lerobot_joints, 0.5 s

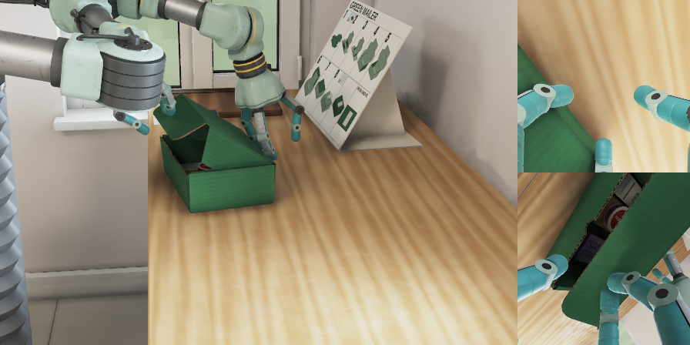R joints 78 22 -79 128 97 -131 138, 483 -38 947, 57 7 -82, 81 10 58, 29, tips 0 -45 147, 9 8 147, -5 10 147. L joints 90 -10 -115 32 120 -75 -113, 699 -29 862, 31 1 -95, 95 2 31, 64, tips 0 40 146, 34 -20 147, -35 -20 147. Torso joints 330. Base. Camera 237 -1470 1355, 27 90 -34, 96 -29 0
{"right_j1.pos": 78.1, "right_j2.pos": 21.8, "right_j3.pos": -79.2, "right_j4.pos": 128.3, "right_j5.pos": 96.9, "right_j6.pos": -131.5, "right_j7.pos": 137.7, "right_grip.pos": 21, "right_thumb_x.pos": 0.0, "right_thumb_y.pos": -45.2, "right_thumb_z.pos": 147.0, "right_index_x.pos": 8.8, "right_index_y.pos": 7.9, "right_index_z.pos": 147.5, "right_middle_x.pos": -4.8, "right_middle_y.pos": 9.7, "right_middle_z.pos": 147.5, "left_j1.pos": 90.1, "left_j2.pos": -10.4, "left_j3.pos": -115.4, "left_j4.pos": 32.1, "left_j5.pos": 119.7, "left_j6.pos": -75.3, "left_j7.pos": -113.1, "left_grip.pos": 45, "left_thumb_x.pos": 0.0, "left_thumb_y.pos": 39.6, "left_thumb_z.pos": 146.1, "left_index_x.pos": 34.4, "left_index_y.pos": -20.3, "left_index_z.pos": 147.1, "left_middle_x.pos": -34.8, "left_middle_y.pos": -20.0, "left_middle_z.pos": 146.8, "t1.pos": 330.4, "forward.pos": 0.0, "left.pos": 0.0, "turn_left.pos": 0.0}

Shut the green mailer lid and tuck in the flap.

{"right_j1.pos": 78.4, "right_j2.pos": 21.2, "right_j3.pos": -75.7, "right_j4.pos": 123.3, "right_j5.pos": 98.1, "right_j6.pos": -130.8, "right_j7.pos": 132.0, "right_grip.pos": 19, "right_thumb_x.pos": 0.0, "right_thumb_y.pos": -44.5, "right_thumb_z.pos": 147.2, "right_index_x.pos": 5.7, "right_index_y.pos": 7.9, "right_index_z.pos": 146.5, "right_middle_x.pos": -3.8, "right_middle_y.pos": 8.7, "right_middle_z.pos": 146.7, "left_j1.pos": 89.8, "left_j2.pos": -10.4, "left_j3.pos": -115.6, "left_j4.pos": 32.4, "left_j5.pos": 119.4, "left_j6.pos": -74.4, "left_j7.pos": -112.9, "left_grip.pos": 46, "left_thumb_x.pos": 0.0, "left_thumb_y.pos": 39.7, "left_thumb_z.pos": 146.1, "left_index_x.pos": 33.7, "left_index_y.pos": -25.1, "left_index_z.pos": 147.4, "left_middle_x.pos": -34.9, "left_middle_y.pos": -19.8, "left_middle_z.pos": 147.0, "t1.pos": 331.6, "forward.pos": 0.0, "left.pos": -0.1, "turn_left.pos": 0.0}
